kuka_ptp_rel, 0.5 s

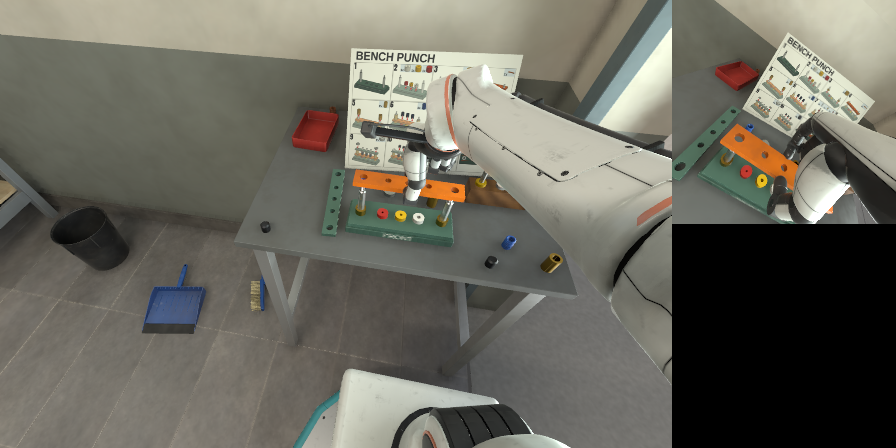R joints -15 -17 124 -25 45 12, 514 109 130, -2 2 -100, 100 -1 -2, 19, tips 25 38 155, 25 93 156, 9 64 89, -14 61 80, -31 59 72. Torso joints 376. Base. Camera 15 171 597, 62 12 -78, 19 -98 0

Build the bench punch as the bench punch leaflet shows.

PTP_REL {A1 -0.10, A2 0.20, A3 0.42, A4 -0.08, A5 -0.69, A6 0.58}
GRIP(4.2)
